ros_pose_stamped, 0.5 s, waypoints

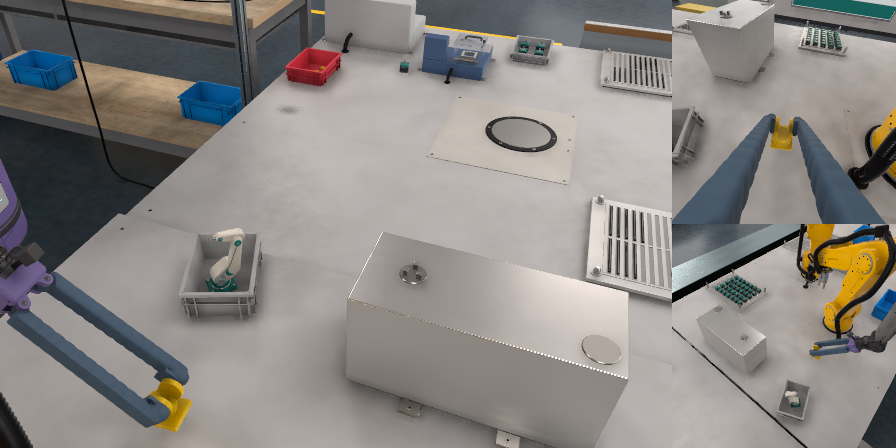R 786 -256 105, 70 8 -71, 12 -99 0, 44. Camera 1256 -675 912, -28 73 -63, 93 37 0
pose: {position: {x: 0.7858, y: -0.2558, z: 0.1047}, orientation: {x: -0.922, y: -0.055, z: -0.382, w: 0.023}}
gripper: {position: 0.0443}

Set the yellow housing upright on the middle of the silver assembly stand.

pose: {position: {x: 0.8955, y: -0.1865, z: 0.2547}, orientation: {x: -0.921, y: -0.065, z: -0.383, w: 0.028}}
gripper: {position: 0.0348}
